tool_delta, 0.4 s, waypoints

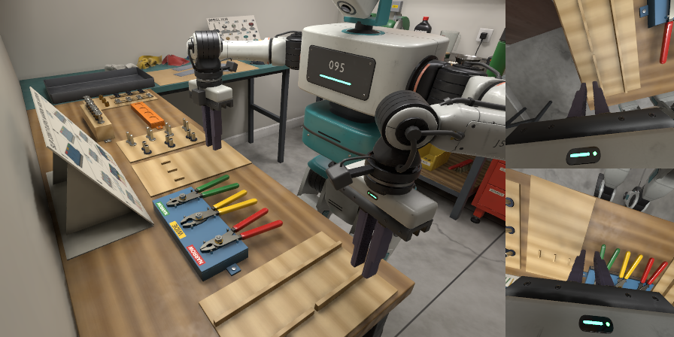R -107 395 770, 0 100 -1, 67 -1 -74, 21. L 189 408 357, 0 100 0, -47 0 88, 15. Base. Camera 521, 0 53 85, 100 -1 0

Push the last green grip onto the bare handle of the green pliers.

R521452483501500500500 L500500500 B500500500
